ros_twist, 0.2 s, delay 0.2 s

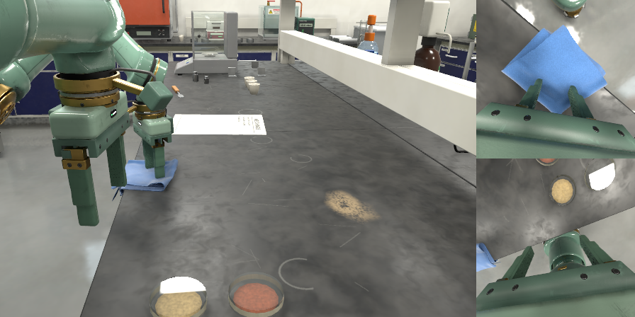R 442 -73 135, 0 0 -100, -17 -99 0, 90. L 466 283 15, 0 0 -100, -43 90 0, 52. Camera 558 -521 363, 11 92 -38, 99 -11 1

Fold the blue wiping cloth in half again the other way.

right_twist: {linear: {x: 0.000, y: 0.000, z: 0.000}, angular: {x: 0.00, y: 0.00, z: 0.00}}
right_gripper: {position: 0.090}
left_twist: {linear: {x: 0.002, y: 0.000, z: 0.000}, angular: {x: 0.00, y: 0.00, z: 0.00}}
left_gripper: {position: 0.052}
